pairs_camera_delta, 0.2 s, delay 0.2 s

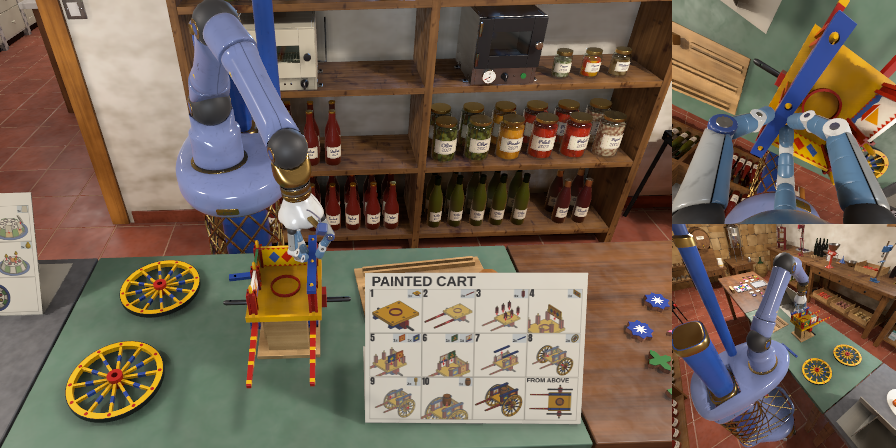R -58 63 1111, 12 81 58, -99 11 5, 13, tips 0 -21 147, 8 8 144, -8 8 143. Base. Camera 937, -2 -80 -60

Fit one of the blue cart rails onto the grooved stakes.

position x=+1 y=+3 z=+2 grip=-13 thumb thumb_x=+0 thumb_y=+10 thumb_z=-4 index index_x=-3 index_y=-5 index_z=-3 middle middle_x=+2 middle_y=-6 middle_z=-2 | base forward=+0 left=+0 turn_left=+0.0
